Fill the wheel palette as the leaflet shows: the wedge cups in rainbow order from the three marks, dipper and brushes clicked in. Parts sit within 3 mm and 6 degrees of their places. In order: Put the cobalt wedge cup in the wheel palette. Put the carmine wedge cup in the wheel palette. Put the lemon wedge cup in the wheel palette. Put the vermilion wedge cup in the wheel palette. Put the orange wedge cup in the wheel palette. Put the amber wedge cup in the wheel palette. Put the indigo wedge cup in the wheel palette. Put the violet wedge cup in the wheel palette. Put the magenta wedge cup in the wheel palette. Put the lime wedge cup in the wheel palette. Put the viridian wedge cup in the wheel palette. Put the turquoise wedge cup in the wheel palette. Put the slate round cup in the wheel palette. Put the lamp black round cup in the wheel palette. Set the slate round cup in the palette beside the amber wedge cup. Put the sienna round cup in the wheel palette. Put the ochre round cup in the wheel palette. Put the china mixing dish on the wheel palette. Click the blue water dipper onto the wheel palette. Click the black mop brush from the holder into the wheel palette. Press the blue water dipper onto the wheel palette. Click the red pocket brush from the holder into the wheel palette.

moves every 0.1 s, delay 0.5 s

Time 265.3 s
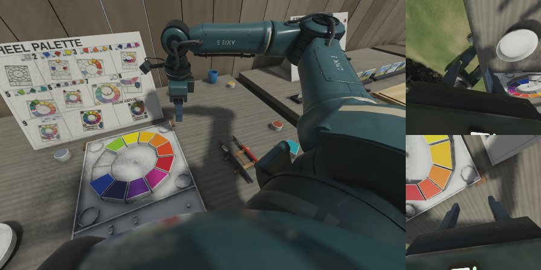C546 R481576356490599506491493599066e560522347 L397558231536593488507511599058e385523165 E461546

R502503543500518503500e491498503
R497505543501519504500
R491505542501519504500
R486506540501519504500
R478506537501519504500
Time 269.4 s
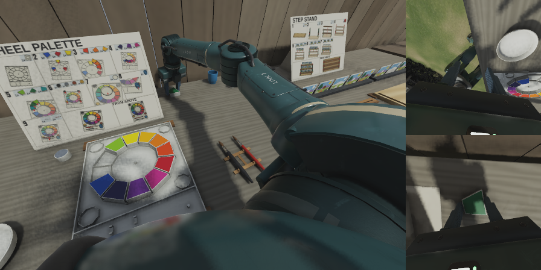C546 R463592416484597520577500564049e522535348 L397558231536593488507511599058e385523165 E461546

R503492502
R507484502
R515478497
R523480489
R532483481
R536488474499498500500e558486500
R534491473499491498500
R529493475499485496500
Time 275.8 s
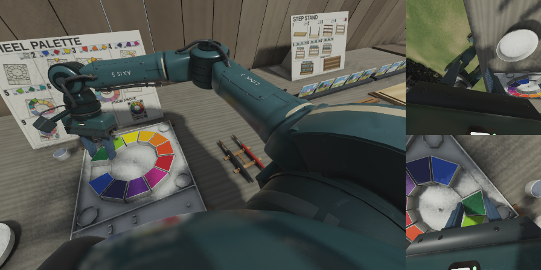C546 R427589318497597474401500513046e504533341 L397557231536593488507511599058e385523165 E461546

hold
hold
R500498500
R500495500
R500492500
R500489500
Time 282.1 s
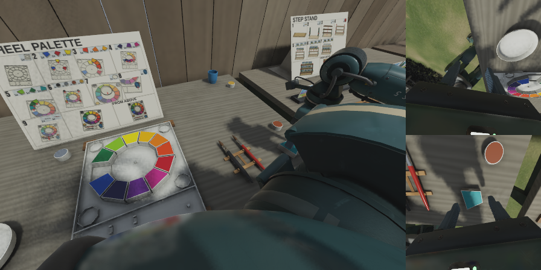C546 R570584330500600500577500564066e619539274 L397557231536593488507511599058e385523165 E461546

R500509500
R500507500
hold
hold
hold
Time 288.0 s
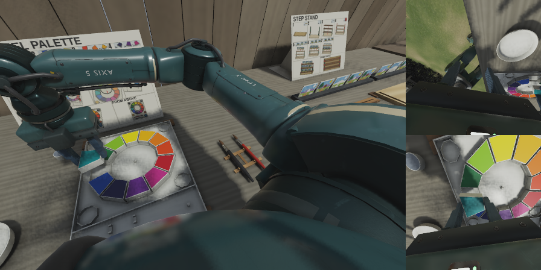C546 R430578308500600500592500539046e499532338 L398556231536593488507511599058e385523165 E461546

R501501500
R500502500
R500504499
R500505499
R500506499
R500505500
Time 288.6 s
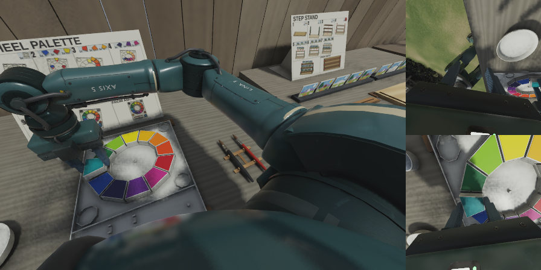C546 R429585307500600500592500539046e498536337 L397556231536593488507511599058e385523165 E461546

R500504500
R500504500
R500504500
R500504500
R500503500
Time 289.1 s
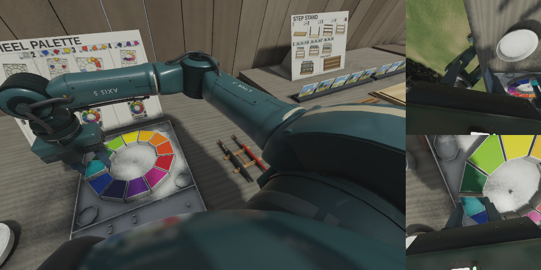C546 R429587307500600500592500539046e498537337 L397556231536593488507511599058e385523165 E461546

R500503500
hold
hold
R500500500500500500515
R500500500500500500509
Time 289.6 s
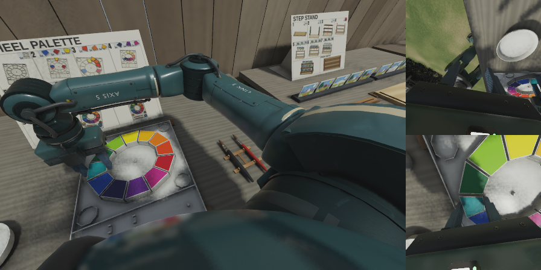C546 R429589307500600500592500539046e498538337 L397556231536593488507511599058e385523165 E461546

hold
hold
hold
R500498500
R500494500
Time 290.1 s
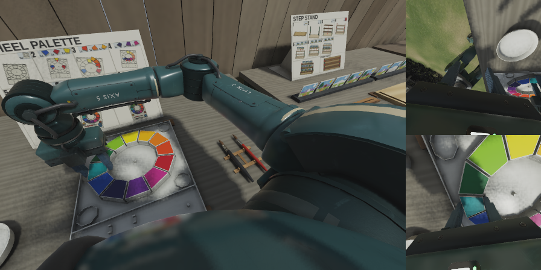C546 R429590307500600500592500539051e498539337 L397556231536593488507511599058e385523165 E461546

R500491500
R501489500
R500486500
R500485500
R499490500
hold
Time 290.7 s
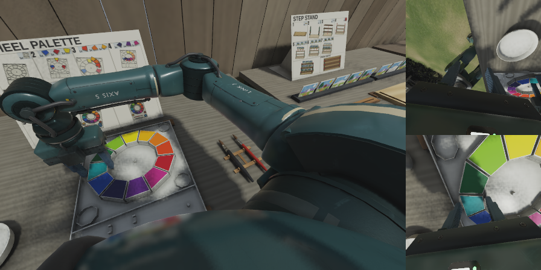C546 R429588307500600500592500539055e498538337 L397556231536593488507511599058e385523165 E461546

R500500500
hold
hold
R496500502501497500500
R492500504501494501500
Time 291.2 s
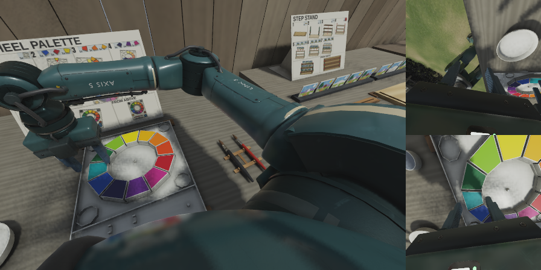C546 R429582307500600500592500539055e498535337 L397556231536593488507511599058e385523165 E461546

R487500505501491502500
R484501506501488502500
R480501508501485502500
R478500509501483503500
R477500510502483503500
R476500510502483503500
R476501509502483503500
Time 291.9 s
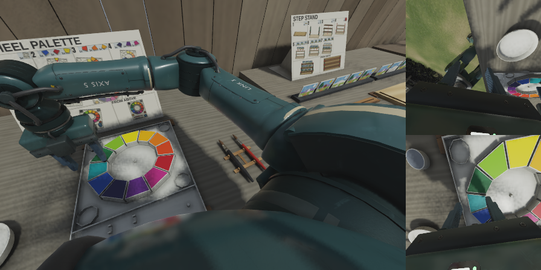C546 R425582309498600501588501548055e496535336 L397556231536593488507511599058e385523165 E461546

R477501508502483503500
R477501509503483503500
R476500509503482503500
R477500509503483503500
R478500508503484503500
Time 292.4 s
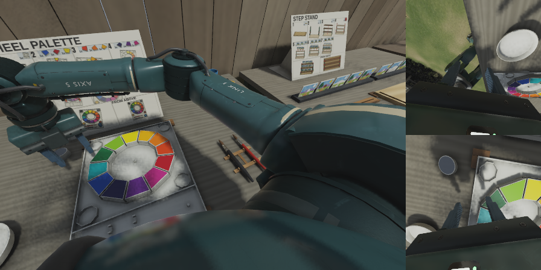C546 R413583314494600502569503572055e490534331 L397556231536593488507511599058e385523165 E461546

R480500508503486502500
R483500507503489502500
R484500507502494502500
R485500507
R490500504
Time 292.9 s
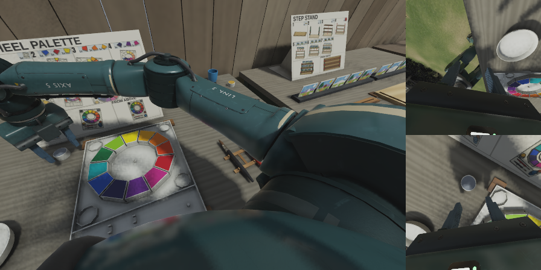C546 R401583318488599504544502590055e483534324 L397556231536593488507511599058e385523165 E461546

R496500501500500500500
hold
hold
R501503500
R501507500
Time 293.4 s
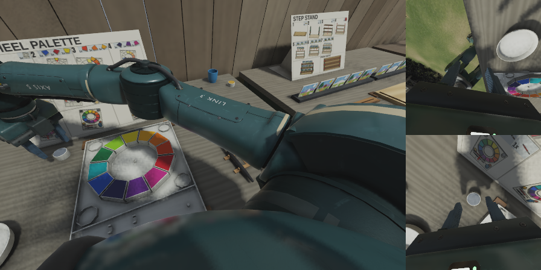C546 R393583322485599505531500595055e476534315 L397556231536593488507511599058e385523165 E461546

R501510500
R501512501
R501512501
R500512500
R500509499
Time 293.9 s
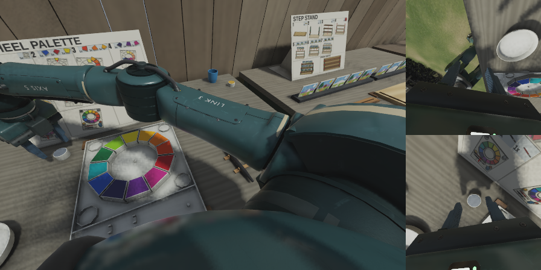C546 R392584322485599505531500595055e475534313 L397556231536593488507511599058e385523165 E461546

R500507500
hold
R500501500
hold
hold
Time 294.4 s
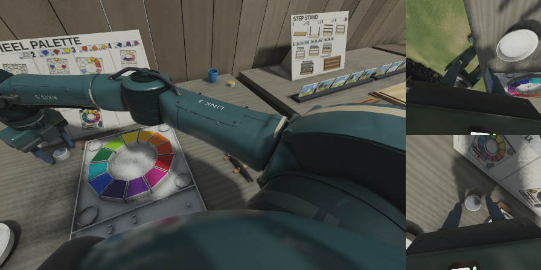C546 R393590322485599505531500595055e476537314 L397556231536593488507511599058e385523165 E461546

R500500500500500500496
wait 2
R500500500500500500496
hold
R500500500500500500496
hold
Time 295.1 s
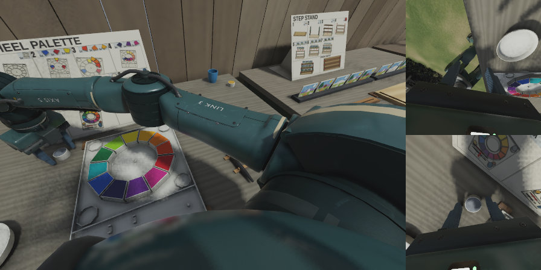C546 R393591322485599505531500595055e476538315 L397556231536593488507511599058e385523165 E461546

R500500500500500500496
hold
R500500500500500500496
hold
R500500500500500500496
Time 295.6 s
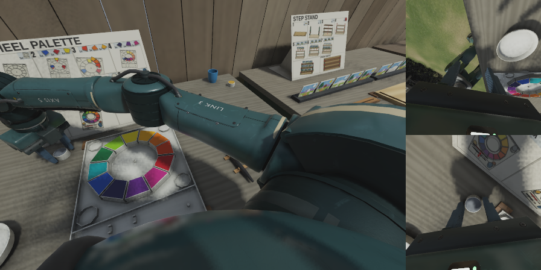C546 R393591322485599505531500595043e476538315 L397556231536593488507511599058e385523165 E461546

hold
R500500500500500500496
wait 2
R500492500
R502483500
R508476503
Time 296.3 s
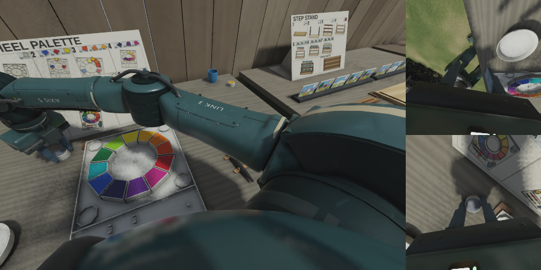C546 R393591322485599505531500595035e476538315 L397556231536593488507511599058e385523165 E461546

R516477507
R528483514
R537491517
R543496518
R544498517
R544500517
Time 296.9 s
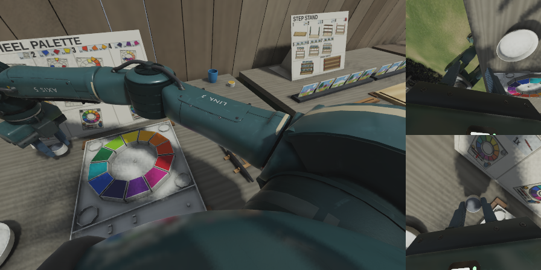C546 R396583324485599505531500595035e479534319 L397556231536593488507511599058e385523165 E461546

R544501517
R544501517
R544500518
R544500518
R545500519
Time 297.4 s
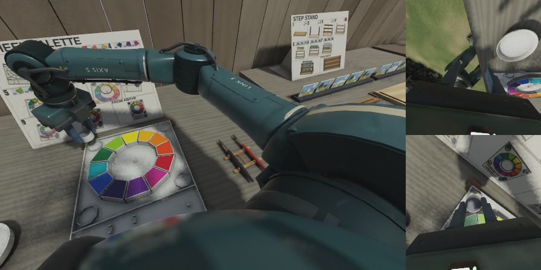C546 R415580332485599505531500595035e495533335 L397556231536593488507511599058e385523165 E461546

R544500519
R542500519
R541501519
R540502518
R533507513
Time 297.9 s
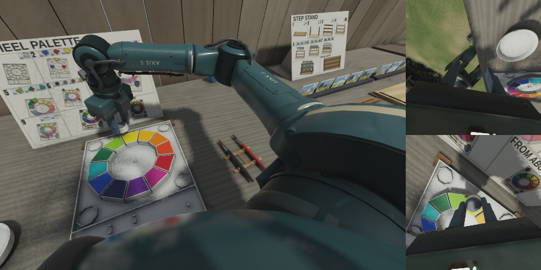C546 R438580341485599505531500595035e518534347 L397556231536593488507511599058e385523165 E461546

R523513508
R512516504
R505516502
R501509500
R500504500
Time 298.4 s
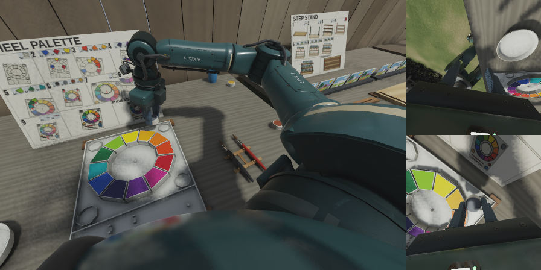C546 R460580351485599505531500595035e541536351 L397556231536593488507511599058e385523165 E461546

hold
hold
L495503507501500502500
L489506514501500503500e497488510
L483508522501500505500
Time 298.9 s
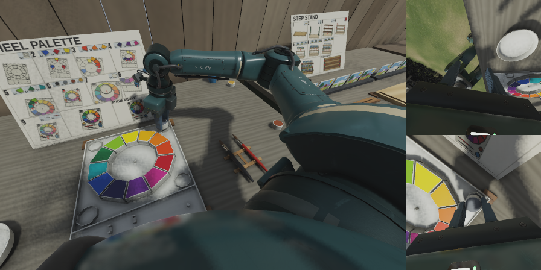C546 R465587352485599505531500595035e547539350 L397556231536593488507511599058e385523165 E461546

R500500500 L479510529502500507500
L474512534503500508500
L470512538504500509500
L468514541504500510500
L469516542504500510500
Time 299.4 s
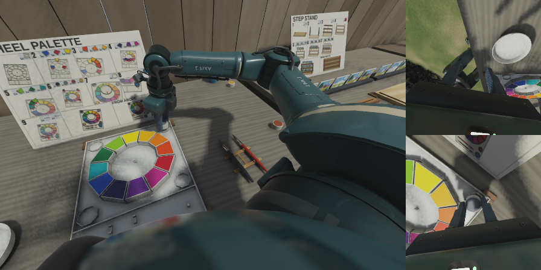C546 R465588352485599505531500595035e547539350 L394559235533594488506510599058e384522167 E461546

L469517542504500511500
L470517541504500511500
L471519541504500510500
L474522539503500509500
L481523533503500506500
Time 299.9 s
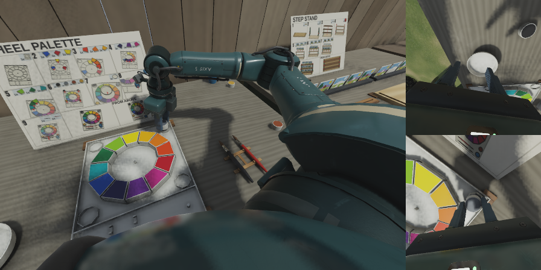C546 R465588352485599505531500595035e547539350 L380565254518598493505506600058e381514181 E461546

L487522527502500503500
L491518519
L494514513
L497508506
hold
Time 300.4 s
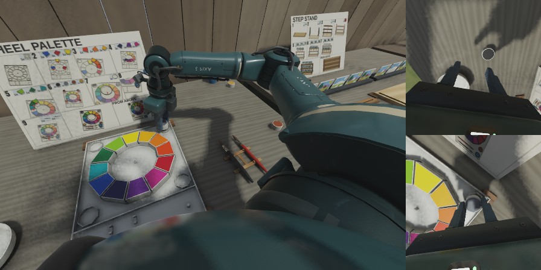C546 R465588352485599505531500595035e547539350 L365577276501600499505501600058e379513204 E461546

L500500500
hold
L500501500
L500504500
L499508500
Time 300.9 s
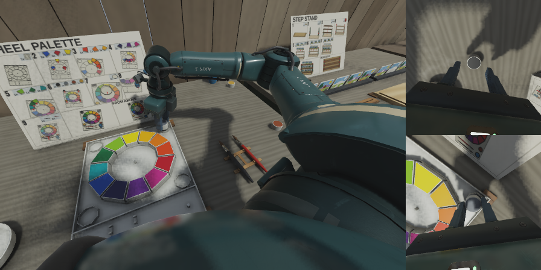C546 R465588352485599505531500595035e548539350 L362583282500600499505501600058e378516211 E461546

L498511500
L498513500
L499512500
L500509501
L500505501
L500502500
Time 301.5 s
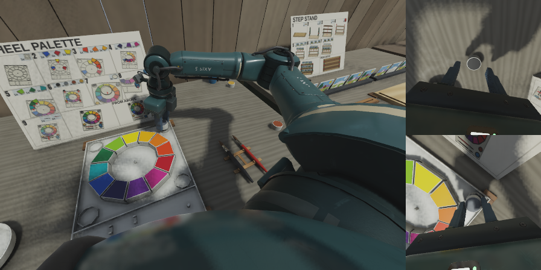C546 R465588352485599505531500595035e547539350 L362585282500600500505500600058e378516211 E461546

hold
hold
L500500500500500500496
hold
L500500500500500500496
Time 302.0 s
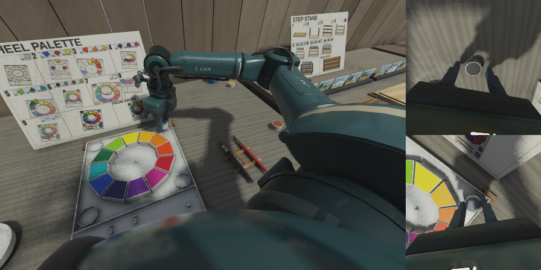C546 R465588352485599505531500595035e548539350 L361590283500600500505500600058e378519212 E461546

hold
L500500500500500500496
hold
L500500500500500500496
hold
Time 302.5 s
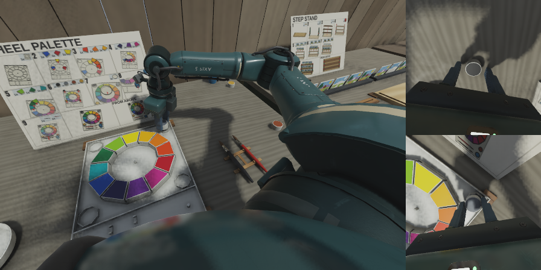C546 R465588352485599505531500595035e547539350 L361590283500600500505500600050e378519211 E461546

L500500500500500500496
hold
L500500500500500500496
hold
L500500500500500500496
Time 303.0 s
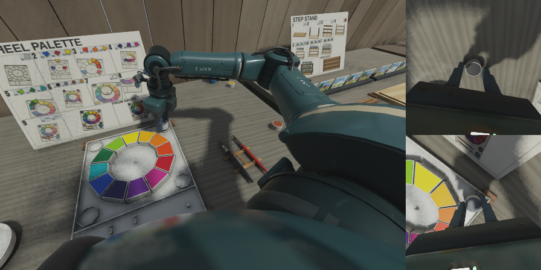C546 R465588352485599505531500595035e547539350 L361590283500600500505500600042e378519211 E461546

hold
L500500500500500500496
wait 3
L500492500
L501483501
L506476506
L513476512
L523483521
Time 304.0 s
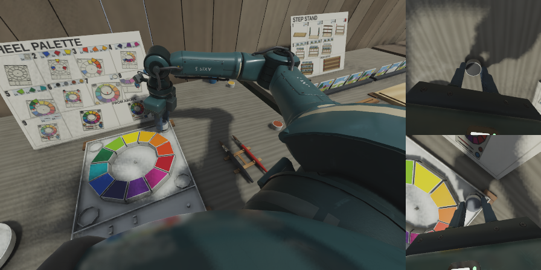C546 R465588352485599505531500595035e547539350 L361590283500600500505500600035e378519211 E461546

L533492529
L537497534e510492531
L536499534
L537499533
L537500532
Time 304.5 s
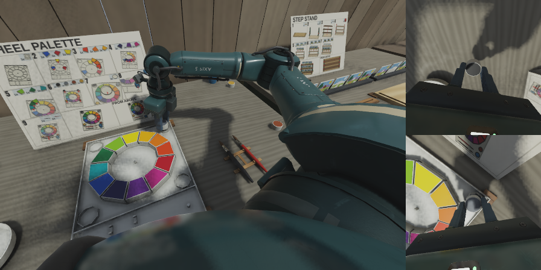C546 R465588352485599505531500595035e548539350 L365581286500600500505500600035e379515212 E461546

L538499532
L537499532
L537500532
L536500532
L536500532
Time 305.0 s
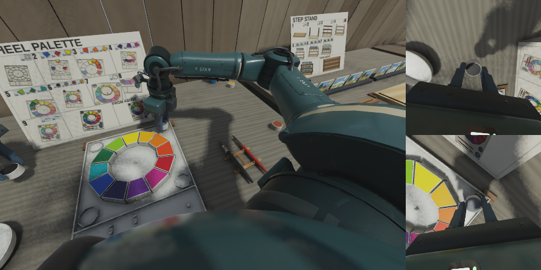C546 R465588352485599505531500595035e547539350 L386580305500600499505501600035e385512231 E461546

L533501530
L528507525
L519513519
L510517510
L503516503
